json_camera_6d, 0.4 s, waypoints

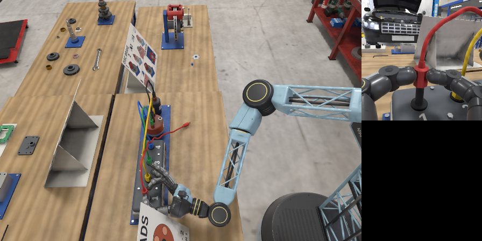R -129 264 985, -96 -26 13, 28 -75 60, 13, tips 0 -20 159, 30 95 176, 0 17 160, -30 94 176. Camera 1928, -3 -64 -77
{"arm": {"position": [-0.129, 0.264, 0.985], "rotation": [0.054, -0.608, -0.792, 0.284, -0.751, 0.596], "gripper": 0.013, "thumb": [0.000, -0.020, 0.159], "index": [0.030, 0.095, 0.176], "middle": [0.000, 0.017, 0.160], "ring": [-0.030, 0.094, 0.176]}}

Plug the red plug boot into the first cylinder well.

{"arm": {"position": [-0.129, 0.268, 0.989], "rotation": [0.053, -0.607, -0.793, 0.284, -0.752, 0.595], "gripper": 0.000, "thumb": [0.000, -0.006, 0.149], "index": [0.030, 0.095, 0.176], "middle": [0.000, -0.006, 0.146], "ring": [-0.030, 0.094, 0.176]}}
